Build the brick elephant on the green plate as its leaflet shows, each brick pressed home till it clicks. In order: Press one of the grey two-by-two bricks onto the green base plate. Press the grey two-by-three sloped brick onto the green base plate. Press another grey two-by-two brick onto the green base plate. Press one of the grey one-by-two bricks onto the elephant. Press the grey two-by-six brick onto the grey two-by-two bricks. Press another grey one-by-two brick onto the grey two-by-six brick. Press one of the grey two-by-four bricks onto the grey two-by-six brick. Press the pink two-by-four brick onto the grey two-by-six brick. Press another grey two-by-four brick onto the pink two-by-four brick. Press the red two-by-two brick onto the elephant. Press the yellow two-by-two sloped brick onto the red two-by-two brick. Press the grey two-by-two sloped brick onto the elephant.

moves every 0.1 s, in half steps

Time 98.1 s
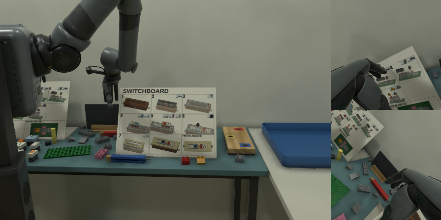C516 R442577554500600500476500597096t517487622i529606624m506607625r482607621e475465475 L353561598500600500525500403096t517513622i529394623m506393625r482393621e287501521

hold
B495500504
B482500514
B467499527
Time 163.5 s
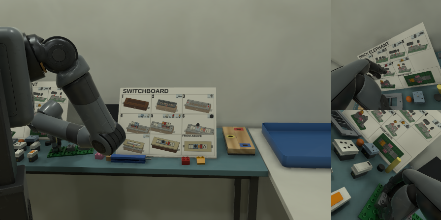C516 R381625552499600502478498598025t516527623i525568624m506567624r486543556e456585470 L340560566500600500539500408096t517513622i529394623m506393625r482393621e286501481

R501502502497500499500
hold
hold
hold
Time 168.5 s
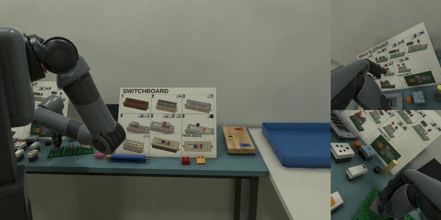C516 R382621554500600500478500597000t517540622i524557624m506555623r487540564e456585472 L340561567500600500539500408096t517513622i529394623m506393625r482393621e286501481

R500494500m500510502
R500492500
R503482501500502500500i500501500m500501500
R507470505501508502500t500497500i500502500m500502500
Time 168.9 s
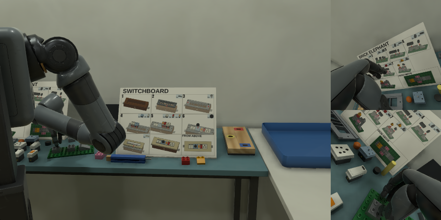C516 R383619554500600500478500598018t517530623i525564625m506564625r487540567e456585472 L340561567500600500539500408096t517513622i529394623m506393625r482393621e286501481

R529466517500522504500t500495500i500504500m500504500
R558472529499536507500t500497500i500503500m500503500
R573484537499550512500t500493500i501507500m500507500
R579496540500560513500t500497500i500503500m500503500
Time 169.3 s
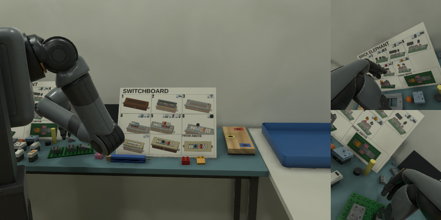C516 R393613559494600500504500600027t516525623i525568625m506569625r487540567e455585470 L340561566500600500539500408096t517513622i529394623m506393625r482393621e286501481

R577504539502566512500t500493500i501507500m500507500e479508486
R573506537504568512500t500494500i501506500m500506500e475508490
R572506535508568512500e470510493
R572506535510570511500e466512500
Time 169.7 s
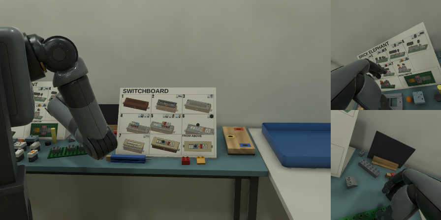C516 R410613568485599508552501586041t516518623i526576625m506576625r487540567e449587467 L340561567500600500539500408096t517513622i529394623m506393625r482393621e286501481

R570506536509570509500e462510509
R570508536511568508500e464506517
R573508537513566507500
R574506538512562505500
